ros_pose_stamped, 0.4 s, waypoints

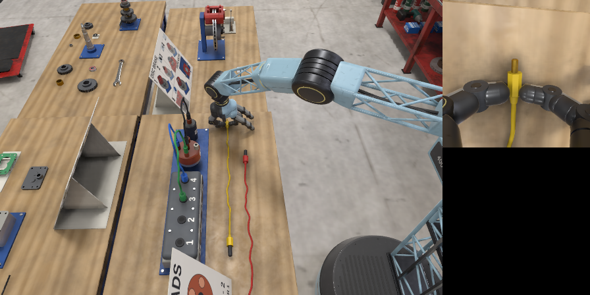R 785 -511 861, -11 -18 -98, -99 -6 12, 10, tips 0 -20 158, 30 109 169, 0 13 160, -30 108 169. Camera 721 516 1928, 6 -64 -77, -100 -6 -3
pose: {position: {x: 0.7846, y: -0.5112, z: 0.8607}, orientation: {x: 0.726, y: -0.679, z: 0.021, w: 0.104}}
gripper: {position: 0.0098}
thumb: {thumb_x: 0.0000, thumb_y: -0.0198, thumb_z: 0.1578}
index: {index_x: 0.0303, index_y: 0.1085, index_z: 0.1691}
middle: {middle_x: 0.0000, middle_y: 0.0132, middle_z: 0.1595}
ring: {ring_x: -0.0303, ring_y: 0.1079, ring_z: 0.1692}

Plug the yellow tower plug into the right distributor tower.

pose: {position: {x: 0.7851, y: -0.5082, z: 0.8739}, orientation: {x: 0.726, y: -0.679, z: 0.021, w: 0.104}}
gripper: {position: 0.0000}
thumb: {thumb_x: 0.0000, thumb_y: -0.0155, thumb_z: 0.1557}
index: {index_x: 0.0303, index_y: 0.1024, index_z: 0.1722}
middle: {middle_x: 0.0000, middle_y: 0.0062, middle_z: 0.1566}
ring: {ring_x: -0.0303, ring_y: 0.1029, ring_z: 0.1722}
